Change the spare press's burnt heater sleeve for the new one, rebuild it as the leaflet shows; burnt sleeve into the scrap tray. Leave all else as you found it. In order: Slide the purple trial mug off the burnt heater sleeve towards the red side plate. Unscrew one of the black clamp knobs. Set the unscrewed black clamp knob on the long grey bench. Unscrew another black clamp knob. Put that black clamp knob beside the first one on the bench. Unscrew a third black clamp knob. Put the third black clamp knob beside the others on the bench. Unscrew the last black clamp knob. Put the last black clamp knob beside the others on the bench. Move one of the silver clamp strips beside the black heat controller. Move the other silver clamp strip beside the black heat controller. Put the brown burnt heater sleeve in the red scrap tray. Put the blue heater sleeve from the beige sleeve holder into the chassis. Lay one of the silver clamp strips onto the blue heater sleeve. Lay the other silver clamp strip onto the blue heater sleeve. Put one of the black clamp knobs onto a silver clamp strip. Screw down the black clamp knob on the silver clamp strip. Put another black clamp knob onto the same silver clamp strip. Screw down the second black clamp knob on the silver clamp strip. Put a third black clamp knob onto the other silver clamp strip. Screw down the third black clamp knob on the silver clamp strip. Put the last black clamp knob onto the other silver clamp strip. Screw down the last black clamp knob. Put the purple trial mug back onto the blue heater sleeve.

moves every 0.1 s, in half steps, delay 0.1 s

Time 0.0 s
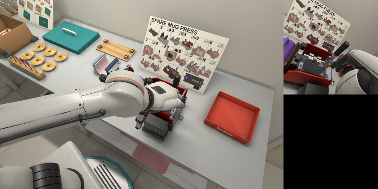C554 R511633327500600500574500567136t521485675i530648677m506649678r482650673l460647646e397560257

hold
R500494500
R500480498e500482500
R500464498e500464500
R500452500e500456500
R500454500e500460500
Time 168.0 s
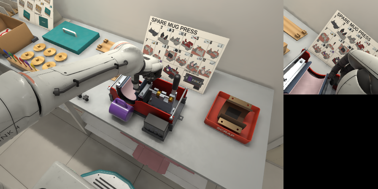C554 R501643372500600500548500587045t521521677i525612678m509562605r486557594l470555585e438545257

R524500452i497497500
R500500454i497492500
R478498472i498489500
R462498494i500489500
R458500516i501490500
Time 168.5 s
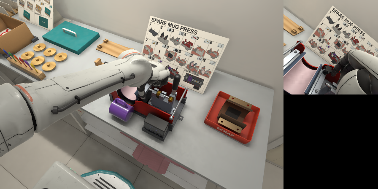C554 R505643362500600501549499587049t521521677i519619678m509562605r486557594l470555585e435545252

R458500536i502495500
R474500548i502503501
R500502546i501509502
R524502528i500512502
R540502506i499514501
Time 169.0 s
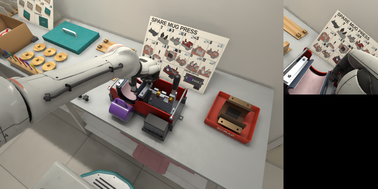C554 R498643370501600500550500587039t521521677i523601677m509562605r486557594l470555585e436545255

R546500482i498513500
R548502460i497512500
R528500450i497500500
R500500454i497494500
R478498472i498491500
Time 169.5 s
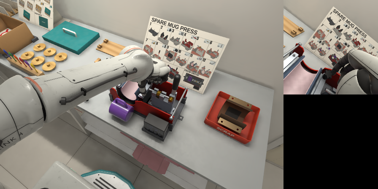C554 R507644366500600500549500587050t521521677i522623678m509562605r486557594l470555585e438545255

R462500492i499489500
R456500516i502490500
R458500538i503494500
R472500550i502502500
R500502546i501510501
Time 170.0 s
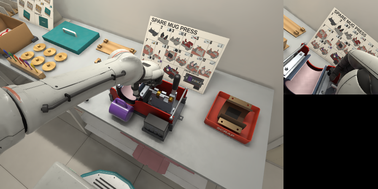C554 R499643365501600501551499586040t521521677i521601677m509562605r486557594l470555585e434544251

R524502528i500512501
R540500506i499514501
R546500482i498513500
R546502460i497510500
R526500450i497498500
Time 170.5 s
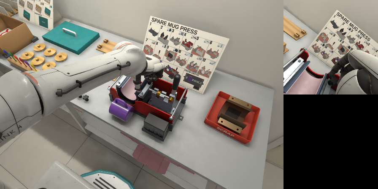C554 R503643371500600500548500588048t521521677i524619678m509562605r486557594l470555585e438545257

R500498454i497493500
R478498472i498491500
R462500494i500490500
R458500518i502492500
R458502538
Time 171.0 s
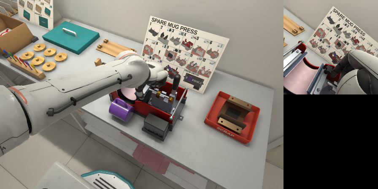C554 R503643362501600501550499587046t521521677i519614678m509562605r486557594l470555585e435544251

R474502548
R500504546i501510501
R524502532i500513501
R542500510i499515501
R548498484i498513501
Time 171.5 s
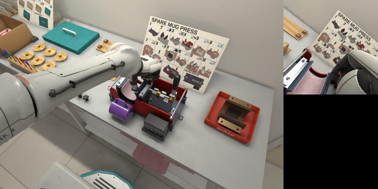C554 R499644372500600500549500587041t521521677i523605677m509562605r486557594l470555585e437545257

R548500458i497507500
R526498448i497499500
R498498450i498494500
R474498468i500494500
R460500494i501494500
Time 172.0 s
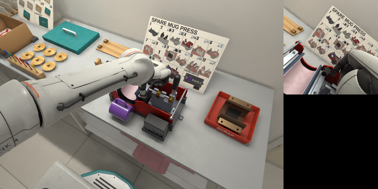C554 R506644363500600500549500587048t521521677i520618678m509562605r486557594l470555585e436545253

R456500520
R458502542i502499500
R474502554i502505501
R502502552i501510501
R528502534i500512501
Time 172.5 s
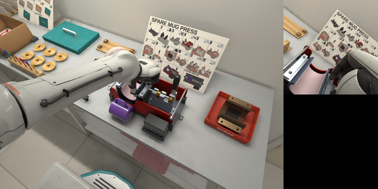C554 R497644368501600500550499587041t521521677i522603677m509562605r486557594l470555585e435545253

R544500506i500510500
R546498480i499506500
R544498458
R528500446i498497500
R500498448i498493500
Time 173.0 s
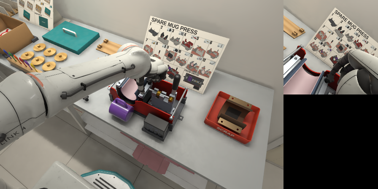C554 R506644369500600500549500587050t521521677i522621678m509562605r486557594l470555585e438545257

R486498464i499492500
R488498480i499493500
hold
Ri500499500
R500498498
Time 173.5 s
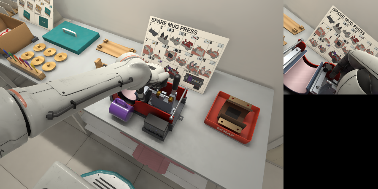C554 R505644360501600500549499587045t521521677i521612678m509562605r486557594l470555585e435544251

hold
hold
R498474500
R486452500t500503500i500496500
R452456506t500509500i500491500
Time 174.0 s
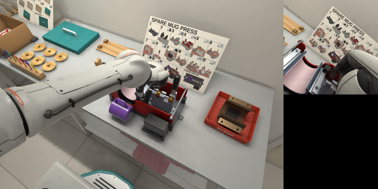C554 R505640361500600500549500587045t521521677i521612678m509562605r486557594l470555585e434544250

R418476512t500512500i500488500
R398490516t501503500i501497500
R396496516t501508499i501491499m500500497r500500497l500501498
R394500516t500502500i500497500m500500501r500500499l500501500
R396500516t500504499i500494499m499500500
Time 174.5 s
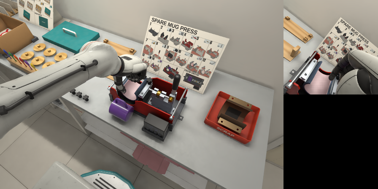C554 R481636364501600500550499587028t522532676i522600678m509562604r486557593l470556584e429544242

R398498516t500510498i501489498m500500498r500500497l500500498
R396500516t500501500i500498500m500500501r500500501l500499500
R398500516i499503501
R396504516i499507501l501500502
R398514516
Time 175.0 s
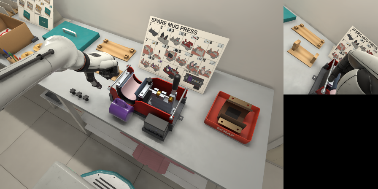C554 R453636369502600500550499587023t521535676i522597678m509561605r486557593l469555584e429544238

R404530514
R416554510
R430574508
R446588506
R456590502
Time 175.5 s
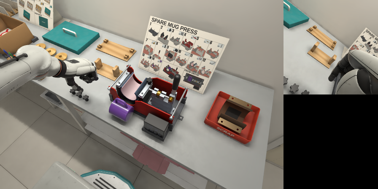C554 R429649373501600500549499587025t521534676i522599678m509562606r486557594l470556585e430544246

R466578500
R476560500
R488530498
R498510498
hold
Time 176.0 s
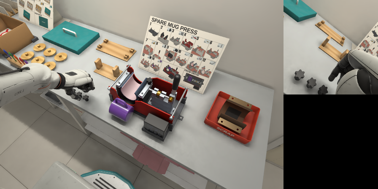C554 R422665373501600500549500587025t521534676i522599678m509562606r486557594l470556585e428545256

R502498498
R502502498
R502518498
R504534500
R504540500
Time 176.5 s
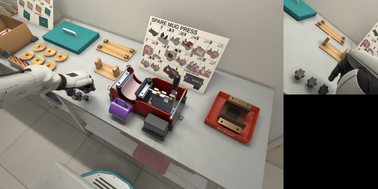C554 R422667373500600500549500587025t521534676i522599678m509562606r486557594l470556585e428545257

R502534498
R502520496
R500506498
hold
Rt500503500i500498500
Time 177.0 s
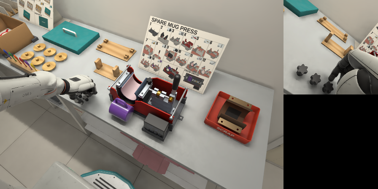C554 R423674373500600500549500587025t521534676i522599678m509562606r486557594l470556585e427546262

Rt500508500i500492500
R502498498t500512500i500489500
Rt500511500i500488500
hold
Rt500503498i500496498m500500499r500500499l500500499
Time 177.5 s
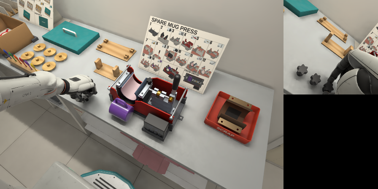C554 R423674373500600500549500587011t521544677i522590679m509561606r486557594l470556585e427546262

Rt501510496i502489496m500500496r500500496l500500496
Rt502517494i503483494m500499495l501500496
R502496498m500500495r500500496l501501496
R502480498t501517495i502483495m500500495r500500496l501501496
R500466498m500500495r500500496
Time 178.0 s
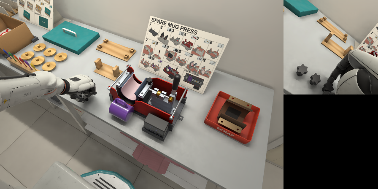C554 R423673373500600500549500587009t522545676i522588678m509561601r486557589l470556580e427546262

R500458500m500500496r500501496l500501497
R502462498m500500496r500501496l500501497
R502476498m500500496r499501496l500501497
hold
Rm500500496r499501497l500501497
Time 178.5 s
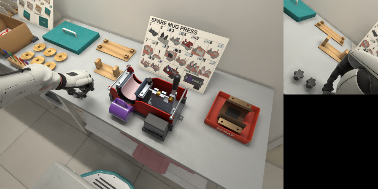C554 R423665373500600500549500587009t521544676i522588678m509562594r486558583l470558575e428545256

hold
Rm500501497r500502498l500501498
hold
R502498498m500502498r500502499
hold
hold
R502498498
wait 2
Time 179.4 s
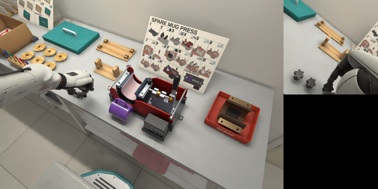C554 R423665373500600500549500587011t521544676i522588678m510564589r486560580l469559572e428545256

R508476498
R516450496
R522424494
R530412492
R538408492
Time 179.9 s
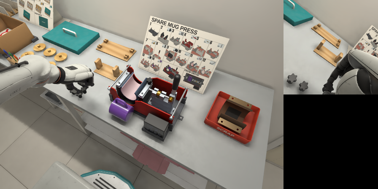C554 R426653373500600501549499587010t521544676i522588678m510564589r486560580l469559572e429544250

R548412490
R566432488
R586452488
R596476486
R600492486
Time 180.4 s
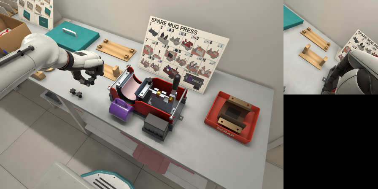C554 R444635370500600500549500587010t521544676i522588678m510564589r486560580l469559572e430544239

R602498484
R602498484
R602500484
R602500484
R602500486
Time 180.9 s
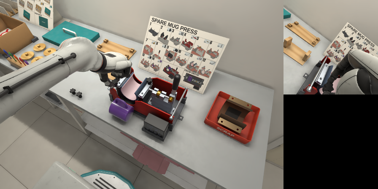C554 R471634366499600500549500587010t521544676i522588678m510564589r486560580l469559572e428544239

R600500486
R600502484
R592506486
R564520490
R530532494
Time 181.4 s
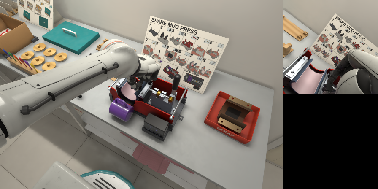C554 R498636363499600500549500587010t521545676i522588678m510564589r486560580l469559572e431544247

R508524496
hold
hold
hold
hold
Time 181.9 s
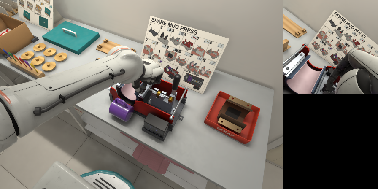C554 R500640362500600500549500587010t521544676i522588678m510564589r486560580l469559572e433544249

hold
R498498500
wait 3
R500502498
R500504498
R500506498500500502500
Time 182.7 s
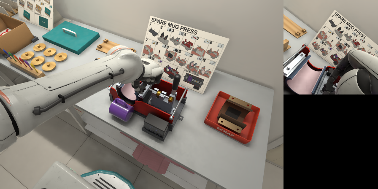C554 R499640362500600500549500587010t521544676i522588678m510564589r486560580l469559572e433544249

R500510498
R500512498
R500512498
R500510498t503517496
R500508498
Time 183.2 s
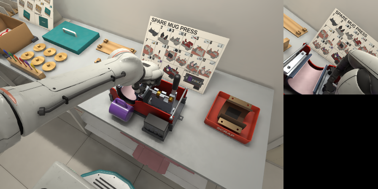C554 R499643362500600500549500587010t521544676i522588678m510564589r486560580l469559572e433544250

R500504498
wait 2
Rt501509498i501492498
Rt499500500i500499500
Rt500499500i500501500
R500502498t500498500i500502500
Rt500498500i500502500
Rt500498500i500503500
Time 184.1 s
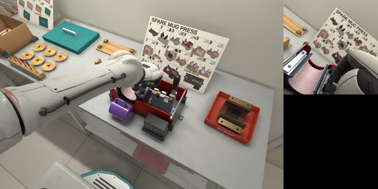C554 R499644362500600500549500587014t522542677i522590678m510564589r486560580l469559572e434544250

Rt500494500i500507500m500498506r500500504l501498504
Rt500494500m500499506r500498505l500498505
Rm499498511r500496506l501497509
Rm499499510r500498508
Rl500500504
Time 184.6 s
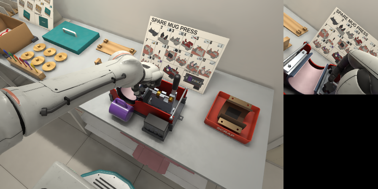C554 R499644362500600500549500587023t521535677i522597678m509562595r486558585l469557577e434544250

Rr500500506l500500503
R496496492t500494500i499505500m500501503
R490494480t500492500i499508500m500501503r500500503l501500502
R488494472t500495500i500505500l501500502
R488498472t500493500i500507500
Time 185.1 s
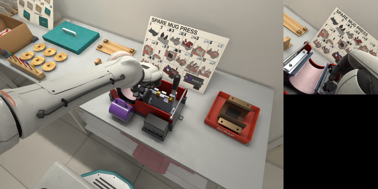C554 R498644361500600500549500587030t521531677i521602678m509562604r486557593l469556583e432544248

R494500468500500500500t500492500i500507500
R506502452i500505499
R508502446
R496502452i500494500
R478500472i501492500
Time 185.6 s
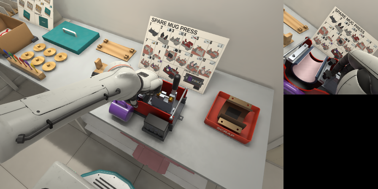C554 R498643351500600501549499587048t521521677i521619678m509562605r486557594l470556585e427544241

R462500494i501492500
R458500516
R460500538i503499501
R476502548i502505501
R502504544i501511502
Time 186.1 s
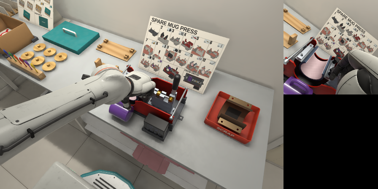C554 R490643350500600501550499586040t521520676i522601677m509562605r486557594l470556585e425545237

R524502528i500512501
R540500506i499512501
R546500482i497510500
R544500460i496506500
R524502452i497497500
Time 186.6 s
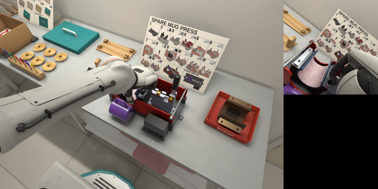C554 R495643356500600500548500588049t521521677i524620679m509562605r486557594l470556585e429544243

R500500456i498492500
R478500472i499490500
R462500494i500489499
R458500516i502491499
R460500538i503496500
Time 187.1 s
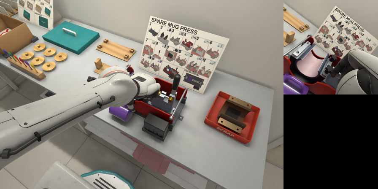C554 R495644347500600501550499587046t521521676i519613678m509562605r486557594l470556585e424545237

R476502548
R502504544i501510502
R524502530i500512501
R540500506i499513501
R546500482i498513501
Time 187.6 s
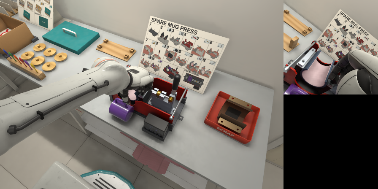C554 R490644356500600500549500587041t521521677i524604678m509562605r486557594l470556585e428544242

R548500460i495510500
R528502450i497499500
R500500454i498493500
R478500472i499491500
R462500496i500491500
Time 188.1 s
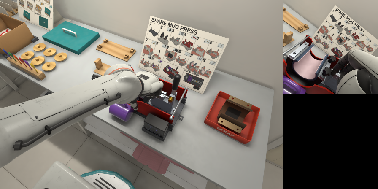C554 R498644348499600501549500587050t521521676i520621678m509562605r486557594l470556585e426544240

R458500518i501492500
R458500538
R474502550i502504500
R500504546i501510501
R524504530i500513501
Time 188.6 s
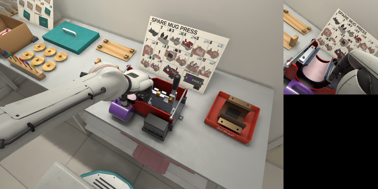C554 R489643352500600501550499587040t521521677i522601677m509562605r486557594l470556585e426544238

R542502506i499514501
R546500482i498513500
R546500460i497509500
R526500452i497498499
R500500456i498493500
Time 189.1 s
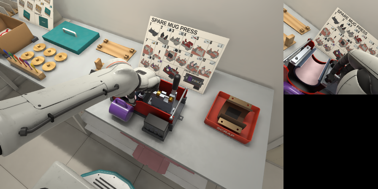C554 R497644353500600500548500587051t521521677i522623678m509562605r486557594l470556585e428544243

R478500470i498491500
R462500494i500490500
R458500518i502491500
R458502538i502494500
R472504550i502503501
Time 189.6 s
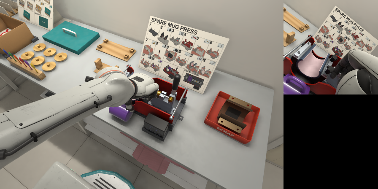C554 R493643347500600501551499586042t521521676i520606677m509562605r486557594l470556585e424545236

R500504548i501509502
R524502532i500512502
R542502510i499513501
R548500484i498513501
R550502458i497511500
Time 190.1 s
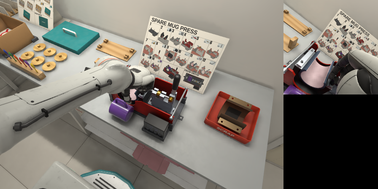C554 R492644357499600500548500587043t521521677i525608678m509562605r486557594l470556585e429544243

R526500446i497499500
R500500450i498494499
R476500470i498492499
R460500494i500494499
R456498518
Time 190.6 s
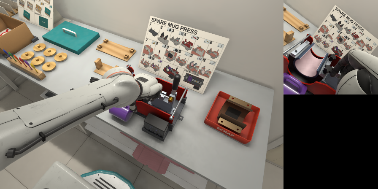C554 R496644346500600501549499587048t521520676i520617678m509562605r486557594l470556585e425545238

R460498542i503498501
R478500554
R502504550i501509502
R526502532i500511501
R546500508i499513501
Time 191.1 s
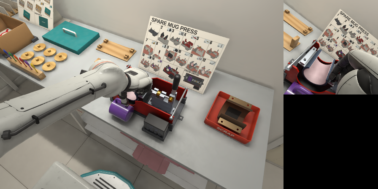C554 R489644355500600500549500587041t521521677i523604678m509562605r486557594l470556585e427544240

R552500482i498514500
R552500458i497515500
R542500444i494511500
R524502442i490501499
R498502454i493487500
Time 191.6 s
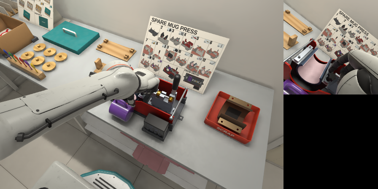C554 R497644352500600501546499589054t521521677i527630678m509562605r486557594l470556585e428544242

R490498476i495488500
R496498490i497490500
Ri501494500
Ri503497500
hold
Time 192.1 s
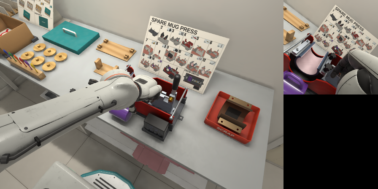C554 R496644345500600500549500587046t521520677i519613678m509562605r486557594l470556585e424545237

Ri501500500
R498486500
R494460502
R472452512t500505500i500494500
R436466528t500511500i500489500
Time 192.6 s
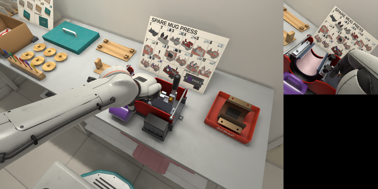C554 R496641345500600500549500587045t521521677i521612678m509562605r486557594l470556585e423545236

R408486540t500512500i500488500
R402494542t500503500i500497500r500500499l500500499
R400498542t501508499i501492499m500500497r500500497l500500497
R402500542t500502500i500498500m500500501r500499500l500499500
R400500544t500504499i500495499m500500499r499500500l501500500
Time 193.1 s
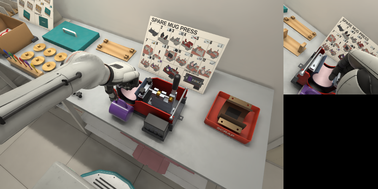C554 R474636355501600500550500587030t521531676i522601678m509562605r486557593l470556584e425545231

R398500544t500509498i500489498m500500497r500501497l501500498
R402502544t500501500i500498500m500500501r500501500l500500501
R402504542t500506499i500494499m500500499r500500498l500500499
R404518538t499494501i499507501m500500503r500500503l500500502
R406532536t500496501
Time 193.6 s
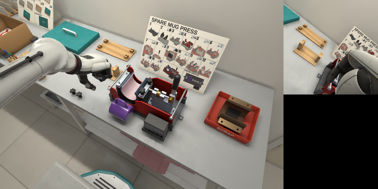C554 R446636367501600500550500587018t522538675i522594677m509561604r486557592l470555584e430545236

R414552532r500500502
R422566526t500498501
R430576520
R432582516
R440576514
